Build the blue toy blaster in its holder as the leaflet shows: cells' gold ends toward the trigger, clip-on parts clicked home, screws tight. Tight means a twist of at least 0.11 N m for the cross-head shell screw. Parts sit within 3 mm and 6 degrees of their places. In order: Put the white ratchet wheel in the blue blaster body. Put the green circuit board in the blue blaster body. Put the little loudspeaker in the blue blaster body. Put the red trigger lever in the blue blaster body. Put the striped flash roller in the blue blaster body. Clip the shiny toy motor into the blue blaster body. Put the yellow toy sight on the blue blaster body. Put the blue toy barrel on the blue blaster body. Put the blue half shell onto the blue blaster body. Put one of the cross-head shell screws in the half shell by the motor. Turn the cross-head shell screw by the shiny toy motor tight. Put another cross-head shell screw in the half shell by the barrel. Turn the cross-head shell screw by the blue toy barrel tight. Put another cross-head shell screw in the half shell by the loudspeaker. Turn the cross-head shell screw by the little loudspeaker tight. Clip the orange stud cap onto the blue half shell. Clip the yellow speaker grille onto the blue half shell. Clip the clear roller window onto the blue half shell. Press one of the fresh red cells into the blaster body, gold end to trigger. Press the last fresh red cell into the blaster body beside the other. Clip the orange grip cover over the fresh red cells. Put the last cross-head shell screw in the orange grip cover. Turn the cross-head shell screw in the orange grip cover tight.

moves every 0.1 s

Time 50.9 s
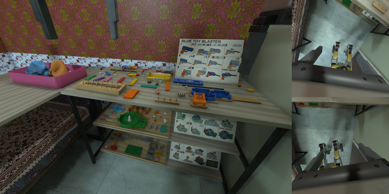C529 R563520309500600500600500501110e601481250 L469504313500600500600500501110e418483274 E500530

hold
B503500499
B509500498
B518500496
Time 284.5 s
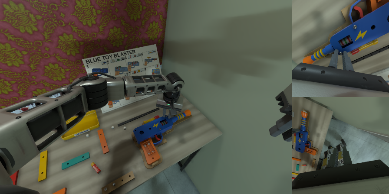C545 R579568284500600500589500454016e615490225 L526626340500600500402500519015e461558311 E512545

L500500500500448500500
L500500500500447500500
L500500500500447500500
L500500500500448500500
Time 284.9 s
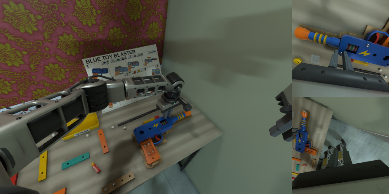C545 R579568284500600500589500454016e615490225 L526626340500600500418500442015e461560310 E512545

L500501500500448500500
L500500499500448500500
L500500500500451500500
L500500500500470500500
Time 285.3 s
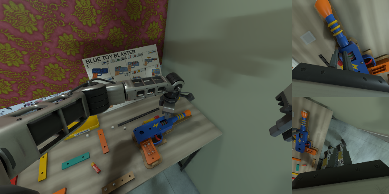C545 R579568284500600500589500454016e615490225 L526626339500600500482500402015e461562309 E512545

L500500500500490500500
hold
L500500500500500500500
hold
L500500500500500500496
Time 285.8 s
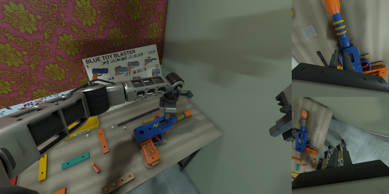C545 R579568284500600500589500454016e615490225 L526626339500600500491500400015e461562309 E512545

hold
L500500500500500500497
hold
hold
L499500500
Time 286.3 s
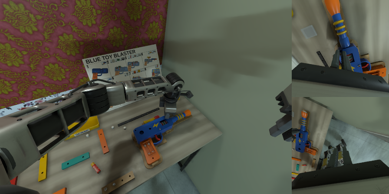C545 R579568284500600500589500454016e615490225 L526626339500600500491500400008e461562309 E512545

L499501500500504500497
L499501500500522500505
L499501500500542500500
L499501500500551501500
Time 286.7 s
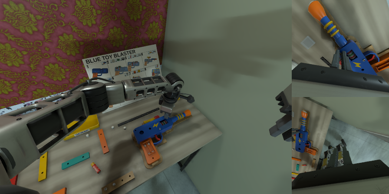C545 R579568284500600500589500454016e615490226 L526626339500600500450500413008e460561310 E512545

L500501501500552501500
L500501501500552500500
L500501501500552499500
L500501500500552500500
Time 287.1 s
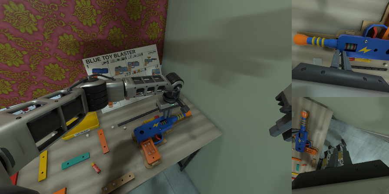C545 R579568284500600500589500454016e615490226 L525626340500600500403500474008e461559311 E512545

L501501500500552500500
L501501501500553500500
L502501501500553499500
L502500501500552499500
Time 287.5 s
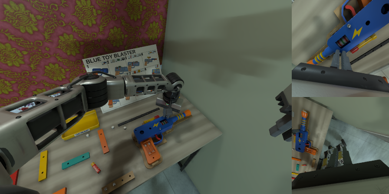C545 R579568284500600500589500454016e615490226 L525626340499600500414500551008e461557312 E512545

L502500500500552499500
L503500500500553499500
L503500500500553499500
L503500500500553499500
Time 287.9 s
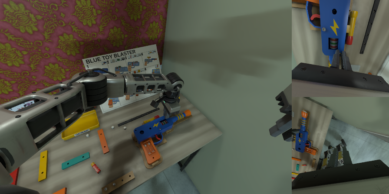C545 R579568284500600500589500454016e615490226 L525626340499600500477500597008e461555312 E512545

L503500499500553499500
L503500499500553499500
L503500499500552499500
L503500499499552499500
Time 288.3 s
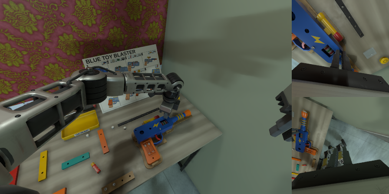C545 R579568284500600500589500454016e615490225 L525626340499600500553500585008e461553313 E512545

L503500498499553499500
L502500498500553499500
L502500498500553500500
L501500498499553500500
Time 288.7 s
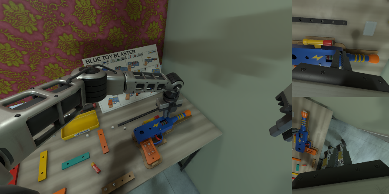C545 R579568284500600500589500454016e615490225 L525626340500600501598500520008e461552313 E512545

L501500497499553500500
L501500498499552500500
L501500498499552500500
L501500498500553500500
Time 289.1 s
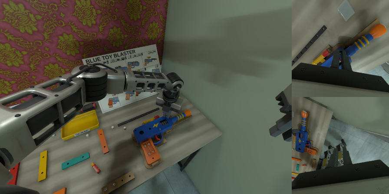C545 R579568284500600500589500454016e615490225 L525626340500600500583500444008e461551313 E512545

L500499498500549500500
L500499499500530500500
L500500499500511501500
hold
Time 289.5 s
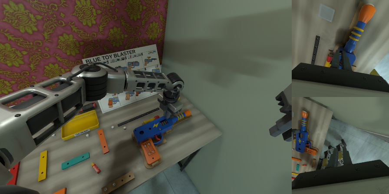C545 R579568284500600500589500454016e615490225 L526626340500600500557500418008e462550313 E512545

hold
L500499499500500500514
L500499499500500500506
hold
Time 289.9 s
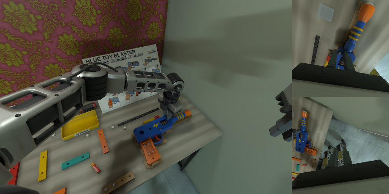C545 R579568284500600500589500454016e615490225 L526626339500600500557500418014e462550313 E512545

hold
hold
hold
L500500500500496500500
L500500500500478500500
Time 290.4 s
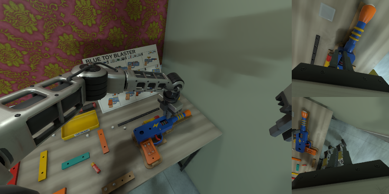C545 R579568284500600500589500454016e615490225 L526626340500600500562500422014e462550313 E512545

L500500500500458500500
L500500499500449500500
L500500499500448500500
L500500500500448499500
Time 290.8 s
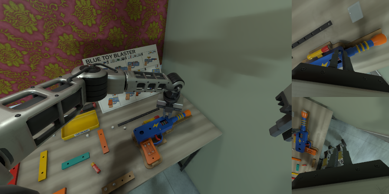C545 R579568284500600500589500454016e615490225 L526626339500600500599500486014e462551313 E512545

L500500501500448499500
L500500501500448500500
L500500500500448500500
L500501499500448500500e499507498
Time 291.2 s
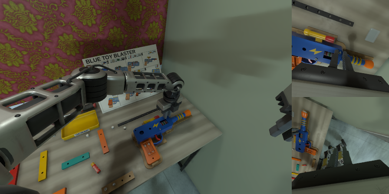C545 R579568284500600500589500454016e615490225 L526626339500600500580500561014e461552313 E512545

L500501500500448500500
L500500501500448500500
L500500500500448500500
L500500500500448500500
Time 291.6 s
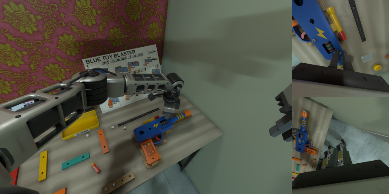C545 R579568284500600500589500454016e615490226 L526626339500600500513500599014e461554312 E512545

L500500500500448500500
L500500500500448500500
L500500500500448500500
L500500500500448500500
